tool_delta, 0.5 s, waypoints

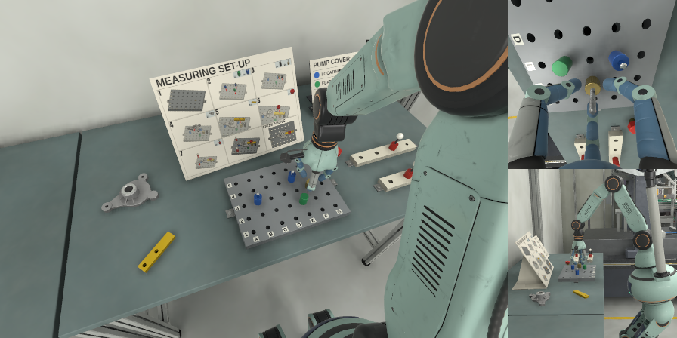R 163 565 405, 0 100 0, 29 0 96, 37, tips 0 -27 146, 23 13 146, -23 14 146. Base. Head -18 52. Camera 624, 0 79 62, 100 0 0

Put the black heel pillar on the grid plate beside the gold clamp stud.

R470515420490502483499t500500500i500500500m500500500 B500500500 E501500
